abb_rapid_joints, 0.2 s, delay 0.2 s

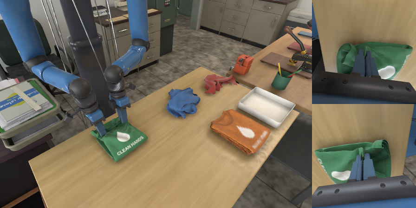R joints -24 -18 115 2 -85 -78, 343 -93 40, 18 11 -98, -96 -19 -20, 7. L joints -46 -13 111 -8 -88 -33, 320 15 40, 22 -3 -97, 95 22 21, 7. Torso joints 747. Base. Camera 897 -140 650, -65 37 -66, 49 87 0
T_ROB_R: MoveAbsJ [-23.6,-17.9,115.2,1.8,-85.1,-78.2], vmax, fine, tool0;
T_ROB_R: g_MoveTo 6.8;
T_ROB_L: MoveAbsJ [-45.6,-13.3,111.4,-8.0,-87.9,-32.5], vmax, fine, tool0;
T_ROB_L: g_MoveTo 6.5;
Set_torso [747.1];
Set_base [0.0,0.0,0.0];

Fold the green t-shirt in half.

T_ROB_R: MoveAbsJ [-24.1,-18.4,115.2,1.4,-85.0,-77.7], vmax, fine, tool0;
T_ROB_R: g_MoveTo 22.8;
T_ROB_L: MoveAbsJ [-46.2,-13.5,111.2,-7.9,-88.1,-31.9], vmax, fine, tool0;
T_ROB_L: g_MoveTo 23.5;
Set_base [0.1,-0.1,0.0];
